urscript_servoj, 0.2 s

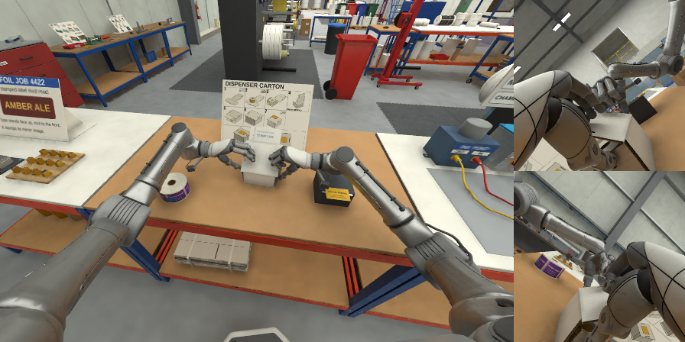R joints 27 39 -19 103 108 -47 -55, 643 -106 950, 24 69 -68, 19 65 73, 42, tips 8 -13 132, 23 45 69, 7 47 80, -11 43 71. L joints 53 19 -20 55 122 -83 -83, 684 -19 951, -13 -78 -61, 17 59 -79, 60, tips 12 -10 135, 24 -86 135, 7 -86 135, -7 -84 134. Torso joints 727. Base. Camera 139 -9 1430, 72 -7 -69, -9 -100 0
servoj([0.4747, 0.6846, -0.3330, 1.7922, 1.8827, -0.8170, -0.9643]) # right
rq_move(151) # right
set_thumb([0.008, -0.013, 0.132]) # right
set_index([0.023, 0.045, 0.069]) # right
set_middle([0.007, 0.047, 0.080]) # right
set_ring([-0.011, 0.043, 0.071]) # right
servoj([0.9293, 0.3231, -0.3415, 0.9545, 2.1221, -1.4462, -1.4471]) # left
rq_move(107) # left
set_thumb([0.012, -0.010, 0.135]) # left
set_index([0.024, -0.086, 0.135]) # left
set_middle([0.007, -0.086, 0.135]) # left
set_ring([-0.007, -0.084, 0.134]) # left
set_torso([0.727])
set_base([0.000, 0.000, 0.0000])

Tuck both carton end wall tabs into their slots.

servoj([0.4693, 0.6872, -0.3351, 1.8066, 1.8697, -0.8104, -0.9764]) # right
rq_move(154) # right
set_thumb([0.009, -0.012, 0.133]) # right
set_middle([0.007, 0.047, 0.081]) # right
servoj([0.9104, 0.3254, -0.3326, 0.9868, 2.1185, -1.4416, -1.4858]) # left
rq_move(110) # left
set_thumb([0.011, -0.009, 0.135]) # left
set_index([0.024, -0.086, 0.136]) # left
set_middle([0.006, -0.085, 0.136]) # left
set_ring([-0.007, -0.083, 0.133]) # left
set_base([0.000, 0.000, -0.0001])
